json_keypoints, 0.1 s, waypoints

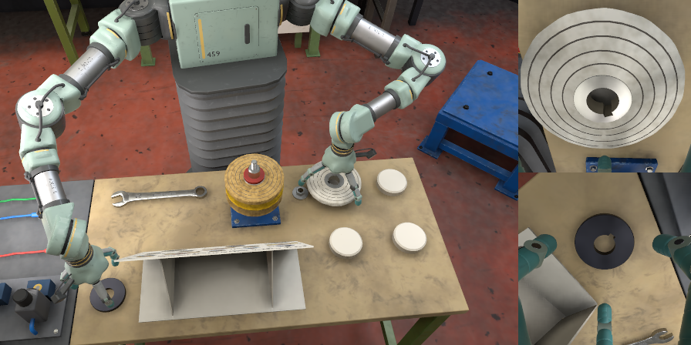R 589 -416 882, 0 0 -100, -92 -38 0, 106, tips 0 -61 147, 53 30 147, -53 30 147. L 388 251 844, 0 0 -100, 91 42 0, 142, tips 0 98 136, 85 -49 136, -85 -49 136. Base. Camera 1101 -131 1936, -58 13 -80, 21 98 0
{"right": {"points": [589.5, -416.6, 1002.1, 647.1, -392.0, 882.1, 531.2, -440.2, 882.2], "thumb": [0.0, -60.7, 146.7], "index": [52.6, 30.3, 146.8], "middle": [-52.8, 30.4, 146.9]}, "left": {"points": [387.9, 250.9, 964.2, 461.0, 285.4, 844.1, 314.2, 216.7, 844.4], "thumb": [0.0, 98.3, 135.9], "index": [84.7, -48.6, 136.3], "middle": [-85.0, -49.2, 136.0]}, "base": [0.0, 0.0, 0.000]}

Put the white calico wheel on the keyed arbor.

{"right": {"points": [589.2, -416.2, 1002.3, 647.1, -392.2, 882.3, 531.1, -440.2, 882.3], "thumb": [0.0, -60.5, 146.5], "index": [52.5, 30.6, 146.6], "middle": [-53.2, 30.0, 146.9]}, "left": {"points": [387.4, 249.9, 961.0, 460.6, 285.4, 841.3, 314.7, 214.8, 840.8], "thumb": [0.0, 98.2, 136.0], "index": [84.4, -49.0, 136.1], "middle": [-85.1, -49.2, 135.9]}, "base": [0.3, -0.2, 0.000]}
